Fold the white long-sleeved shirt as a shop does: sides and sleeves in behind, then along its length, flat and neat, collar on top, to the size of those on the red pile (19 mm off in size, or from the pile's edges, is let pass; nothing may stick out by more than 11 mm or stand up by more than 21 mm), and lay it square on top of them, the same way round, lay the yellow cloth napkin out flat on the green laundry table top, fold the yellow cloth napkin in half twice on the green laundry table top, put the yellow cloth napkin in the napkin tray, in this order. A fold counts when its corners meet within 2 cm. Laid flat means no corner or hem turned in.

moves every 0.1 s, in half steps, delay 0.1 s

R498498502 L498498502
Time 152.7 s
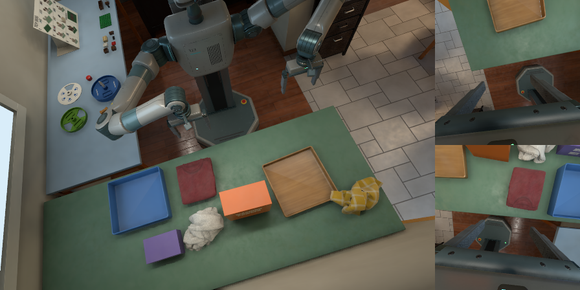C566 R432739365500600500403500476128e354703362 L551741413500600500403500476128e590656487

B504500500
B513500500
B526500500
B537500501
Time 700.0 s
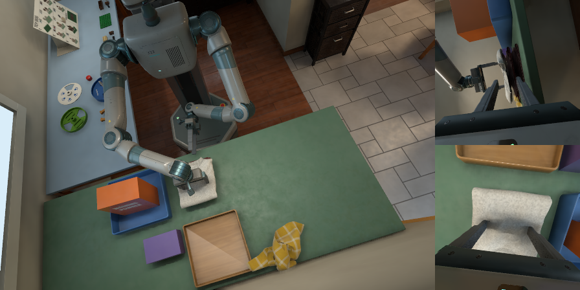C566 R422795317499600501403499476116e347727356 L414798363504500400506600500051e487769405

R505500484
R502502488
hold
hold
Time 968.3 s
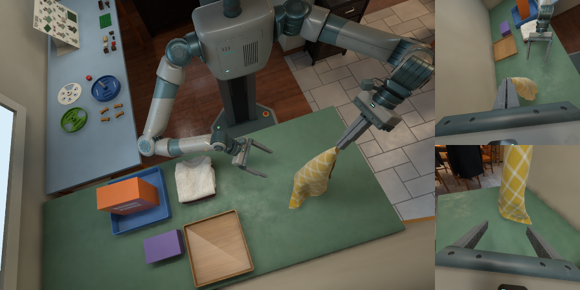C566 R514773333577560477472500404109e378745357 L565694320451577459477534591002e637692405

hold
hold
hold
hold
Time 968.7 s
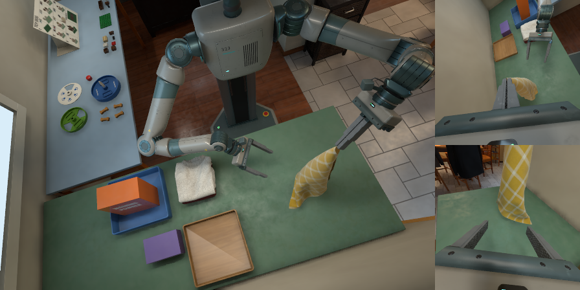C566 R514773333577560477472500404109e378745357 L565694320451577459477534591002e637692405

hold
hold
hold
hold
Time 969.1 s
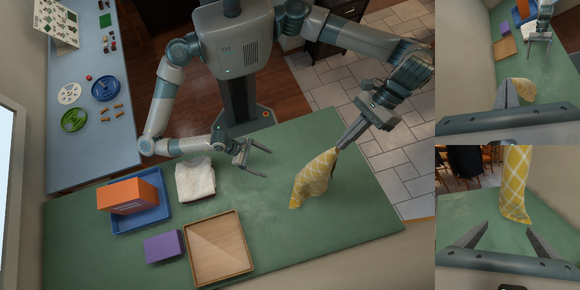C566 R514773333577560477472500404109e378745357 L565694320451577459477534591002e637692405

hold
hold
hold
hold
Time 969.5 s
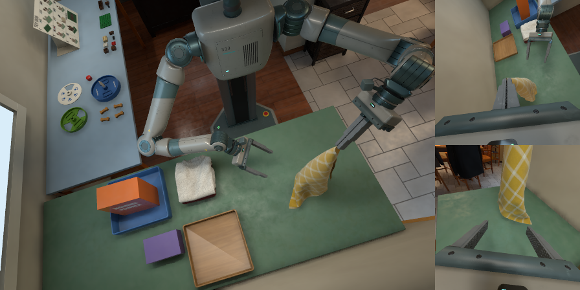C566 R514773333577560477472500404109e378745357 L565694320451577459477534591002e637692405

hold
hold
hold
hold
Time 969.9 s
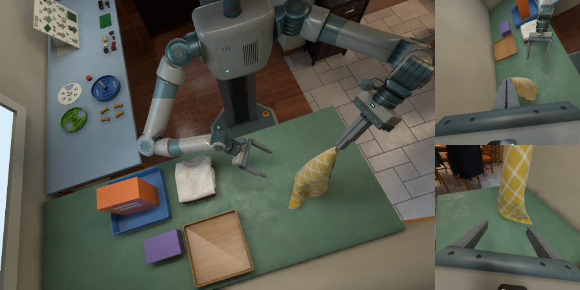C566 R514773333577560477472500404109e378745357 L565694320451577459477534591002e637692405

hold
hold
hold
hold
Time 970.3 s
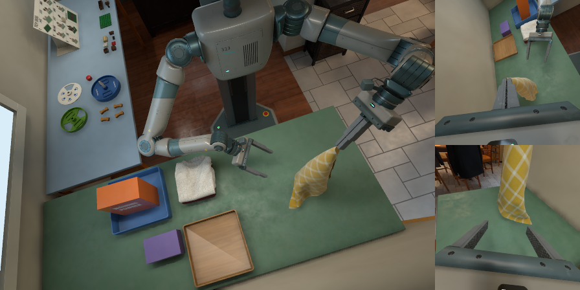C566 R514773333577560477472500404109e378745357 L565694320451577459477534591002e637692405

hold
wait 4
R498496502 L498496502
R498488502e498482496 L498488502e498490498
R498472502e498468496 L498472502e498476498
